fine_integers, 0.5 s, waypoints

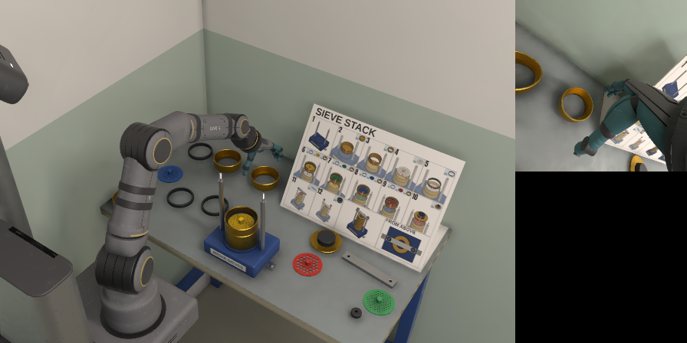R 594 5 97, -1 0 -100, 96 -29 -1, 81, tips 13 -17 100, 18 96 101, 3 96 101. Base. Camera -506 -713 1207, 63 42 -65, 56 -83 1
59435,545,9729,-25186,-18609,142,8060,1291,-1697,9950,1813,9594,10059,338,9608,10150,0,0,0

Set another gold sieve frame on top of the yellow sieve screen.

63302,2214,5753,-25687,-18047,64,8060,1284,-1705,9946,1807,9599,10055,345,9524,10187,25,18,-1
